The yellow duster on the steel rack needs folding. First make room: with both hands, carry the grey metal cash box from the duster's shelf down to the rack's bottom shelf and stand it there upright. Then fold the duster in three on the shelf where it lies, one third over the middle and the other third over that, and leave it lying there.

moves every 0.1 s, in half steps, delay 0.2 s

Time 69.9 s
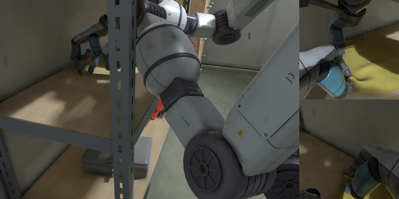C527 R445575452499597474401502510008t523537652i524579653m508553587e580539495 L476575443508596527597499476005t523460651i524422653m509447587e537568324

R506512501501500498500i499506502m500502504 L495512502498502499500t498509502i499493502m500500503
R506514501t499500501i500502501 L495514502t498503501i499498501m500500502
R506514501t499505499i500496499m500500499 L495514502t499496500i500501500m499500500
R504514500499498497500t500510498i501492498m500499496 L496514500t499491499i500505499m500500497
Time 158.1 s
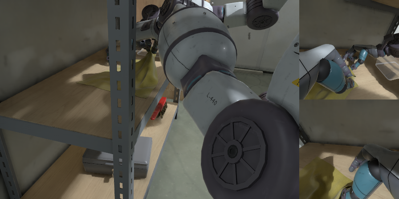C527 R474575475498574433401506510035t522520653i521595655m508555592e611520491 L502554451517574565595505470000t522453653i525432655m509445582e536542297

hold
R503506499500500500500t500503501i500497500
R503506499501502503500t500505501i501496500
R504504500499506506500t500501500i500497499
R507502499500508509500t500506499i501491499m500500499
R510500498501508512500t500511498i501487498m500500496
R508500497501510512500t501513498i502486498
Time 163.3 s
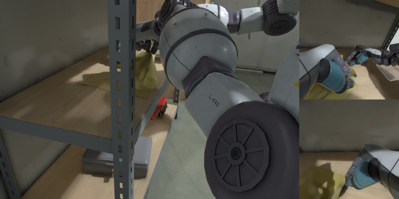C527 R474571473472574439405489529000t522549655i524569656m509556579e626524485 L502555451516574565596504472000t521453653i525432655m509445582e538543297

R484470492515502510500t500513496 L498504495508496497500
R481474484521502503500 L494506488514500494500
R479476474525504499500 L491506482522504491500
R479478470527506495500 L488508479528506487500t501494498e504494446
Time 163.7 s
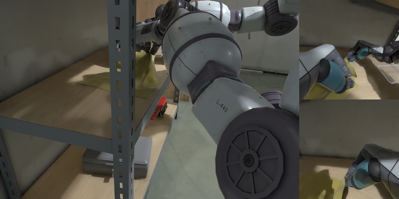C527 R472566472467577446406481529000t522548655i525567656m509556579e627525484 L501556451515571569597504475000t521453653i525432655m509445582e541544296

R478482467528506493500t501514496i502488497 L489508477531506486500t501493498i501508498m500500499e502492445
R477482469529506494500 L486508478531506486500t501492497i501509497m500500498e500492449
R477482469529506494500t500515495i502487496 L489510477531506486500t501490497i502511496m500499497e500490453
R479486470530506492500t500516495i502484495m500500499 L489510477526504488500t501489497i502512496
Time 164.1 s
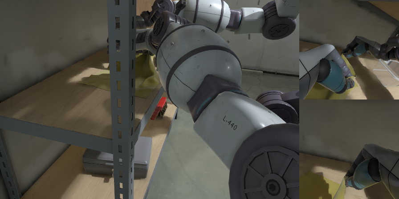C527 R467562467468588464407477528000t522549655i525568656m509556580e622530478 L499556447523554581596501472000t521453653i525432655m509445581e542543285

R481492471530506492500t501517494i503483494 L491512478520502492500t501488496i502513495
R483498472533506491500t501520494i503482494 L492512480512500494500
R484504472533506491500t501521493i503481493 L493512481505500498500
R486506473534506490500 L493512481503498499500
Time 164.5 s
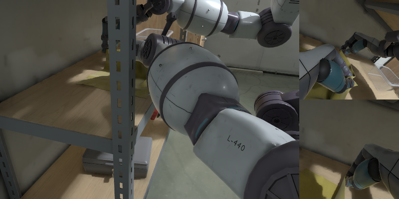C527 R463559462470594482407476527000t521548655i525567656m509556579e617534472 L497557443528540587595499470000t521452653i525431655m509444579e542542279

R487510472532506489500 L493514481
R487508472532506489500 L495512482
R487510472532506489500 L493512481500498500500
R487508476529504492500 L496512485
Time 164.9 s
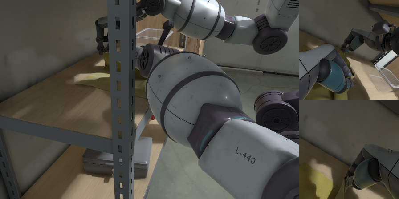C527 R461561457477597508406476525000t520549655i525567656m509556579e608540462 L495560439527537589596499471000t521452653i524431655m509444579e544541275

R492506480521502493500 L499510488
R495504491513502495500 L499504493500500500500
hold
R499504497 L502502501500500500500
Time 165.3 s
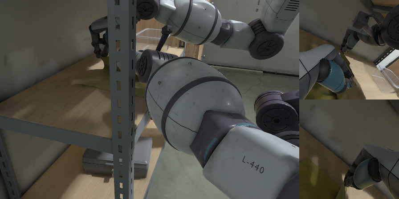C527 R459561454483595526406477523000t520549655i525567656m509556579e602542457 L494562436526536589596499472000t521451653i524431655m509444579e545541273

hold
hold
L503500499
hold
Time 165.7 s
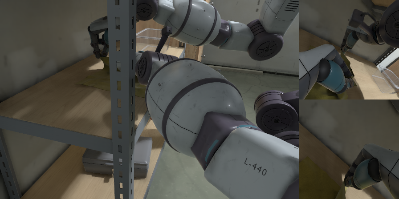C527 R459562453483595527406476523000t520549655i525567656m509556579e602542457 L494562436526536590596499472000t521451653i524431655m509444579e545541273

L502500501
hold
hold
hold
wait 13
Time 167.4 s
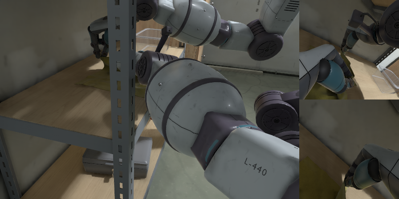C527 R459562453483595527406476524000t520549655i525567656m509556579e602542457 L494562436526536590596499472000t521451653i524431655m509444579e545541273

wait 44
R497506496499500497500
R495510491501500494500 L500502500
R492514485501498489500 L498502499500498500500
R491520482502498486500 L496502498500496500500
R490522480503500484500 L498502499500496500500
R489524477502500483500 L498504499498496499500
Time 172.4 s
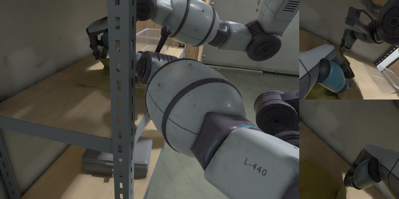C527 R458563451488595528405481523000t520549655i525567656m509556579e598542456 L493562435525536590596499473000t521451653i524431655m509444579e547542273

R490524480501500485500 L497504501498496499500
R493524483502500487500 L497502501499496502500
R494526486502500487500 L499500502499496502500
R494522488501500489500 L500502500500496500500
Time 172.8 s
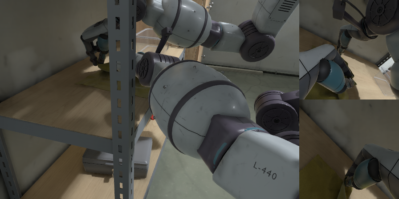C527 R457567448497595530403490523000t520549655i525567656m509556579e593543453 L493563435523536590597499476000t521451653i524431655m509444579e549543274

R495518493500500491500 L500502500500496500500
R496514494
R497508496499500497500
R499504497
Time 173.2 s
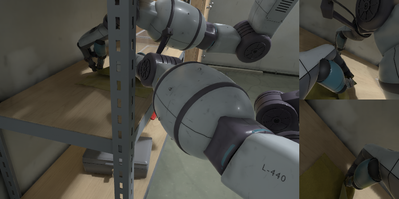C527 R456571445504595531403497523000t520549655i525567656m509556579e588543451 L492563435520536591598499479000t521451653i524431655m509444579e553544276

hold
hold
R502498505496500503500 L504498506
R506492512493500505500 L504496511500502500500
R511484523488498512500 L507494517
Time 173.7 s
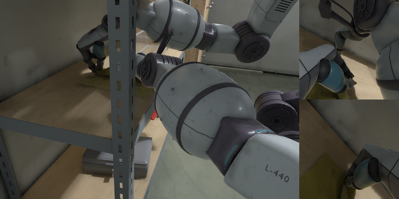C527 R456572445505595531403498524000t520549655i525567656m509556579e588543450 L492563435520536591598500479000t521451653i524431655m509444579e554544276

R515480529485498517500e547496532 L508494520500504500500
R517476535481500520500 L509492522
R518476537480500519500 L507492521500506500500t502491497i502512496
R516480541479498516500 L510494525500506500500t502492498i502511497
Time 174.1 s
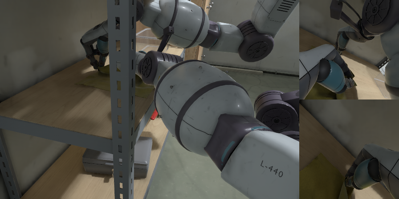C527 R458569449498597524403492523000t520549655i525567656m509556579e593542454 L493562438521536591598500478000t521451653i524431655m509444579e553545278

R515486543479498516500 L508496524498506499500t501496499i501507498e466492510
R511490541481500515500 L508498524498506499500m500501501e466492510
R509494533486500511500 L504498520500506500500t501494499i501507498m500501502e467492509
R503500512495500502500 L503500512t501495499e481496507
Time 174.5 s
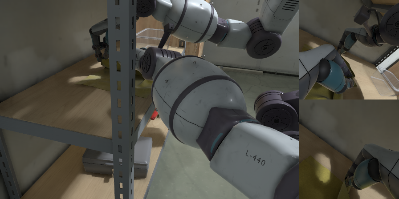C527 R460565456486599509404484524000t520549655i525567656m509556579e604541460 L495561443524536590597499474000t521452653i525432655m509444579e548544280

R496506494504500495500t503518494i502484494 L501502503500502500500e493498501
R491510478516502490500t503517495i502485495 L498506495m500500501e502498496
R489512472519502487500t503515496i502487496 L495506491t501494498
R490512471519502485500t503514496i502488496 L498506490500498500500
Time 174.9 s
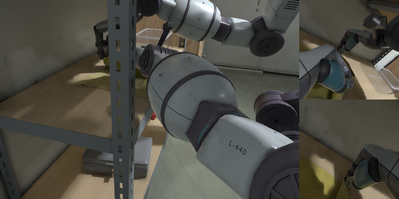C527 R461565459483599504405483525000t519549655i525567656m509556579e606540462 L495561445527536589596499472000t521452653i524432656m509445581e544543282

R490514475516502485500t503516495i502487496 L498506490
R492516476515500487500t503518494i502486495 L499506493i501508497
R491518478513498486500t503521494i502485495 L496504494i501507498
R493520479511500487500t503518495i502485495 L500504496500498500500
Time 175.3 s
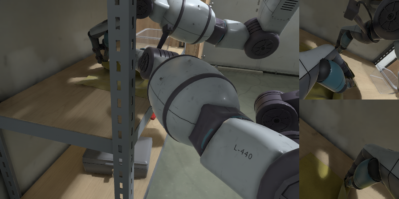C527 R460567454493598517404489525000t519548655i525565655m509556579e599541458 L495562443526536590596499473000t521452653i524432656m509445581e546543281

R492518480508500488500t503520494i503483494 L500504496
R494512484507500490500t504521493i503482493 Lt501494498i502509497
R495508491505500494500t504522493 L499502497t501493498i502511497m500500499
R498504495504500497500i503481493 L501502498t501491497i502512496m500499498
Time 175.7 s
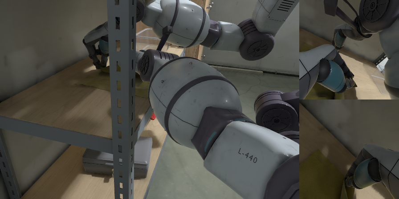C527 R459571450501597525403495523000t519549655i525566655m509556579e593542455 L494563442525536590596499474000t521451653i524431656m509445581e547544280

Lt501490497i502513496
R498500499 Lt501489497i502514495
Lm500500499
Li502515495
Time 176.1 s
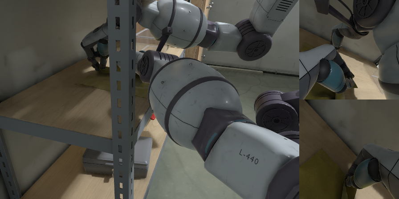C527 R458572449504596528403498523000t519549655i525567656m509556579e591542454 L494563442525536590596499474000t521451653i525431656m509444580e547544280

Lt502489496
R498500499t504518494i503484494m500500501 L500500500t502487495i503517494
Rt503503498i500499499m500499506
R496500500t503487499i498515501m500500507 L501500498i503517494
R494500499t503485499i497519500m500498510 L501500498i503517494
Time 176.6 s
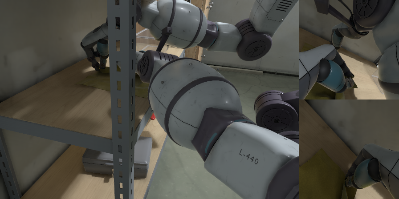C527 R458572449504596528403497523000t519549655i525567656m509556579e591542454 L494563442525536590596499474000t521451653i524431656m509444579e547544280

R492500498t503482498i497521499m500499509 L500502496
R494502499t500489499i499509498m500498505 Lt501490497i502512496
R493502501t500495500i500502499m500500503 L498502495t501494498i501509497
R493500501i500498500
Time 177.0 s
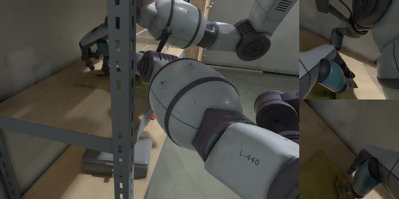C527 R457572449504596528403497523017t522533653i522586655m509554591e590542454 L494564441525536590596499474000t521451653i525432656m509444579e547543279

Rt500501500m500501501 L497502496
R496498500t500501500 L499502497m500500501
R496496503498500504500 L500502496
R497492505497500510500 L500500496
